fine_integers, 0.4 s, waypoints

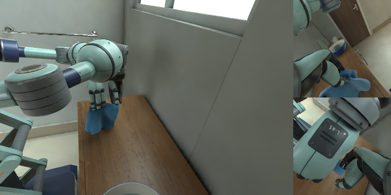R 587 -87 165, 0 -56 -83, 0 83 -56, 39, tips 15 20 124, 21 74 125, 4 73 125, -13 74 122. L 500 -93 159, 0 -16 -99, 0 99 -16, 11, tips 15 -32 125, 21 -59 126, 4 -59 125, -13 -53 122. Camera 473 -627 548, 37 76 -53, 92 -37 11
58668,-8691,16488,35,30004,-9168,3853,1484,1995,12421,2087,7368,12529,414,7328,12541,-1276,7377,12180,50003,-9269,15921,68,-31289,2541,1149,1481,-3212,12458,2080,-5855,12585,417,-5867,12512,-1265,-5335,12196

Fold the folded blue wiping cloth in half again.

58667,-8693,16490,34,30010,-9167,3820,1505,2010,12391,2085,7366,12527,417,7343,12546,-1296,7393,12135,50002,-9269,15932,69,-31292,2538,0,1488,-3534,12377,2076,-5736,12555,431,-5832,12514,-1247,-5341,12108
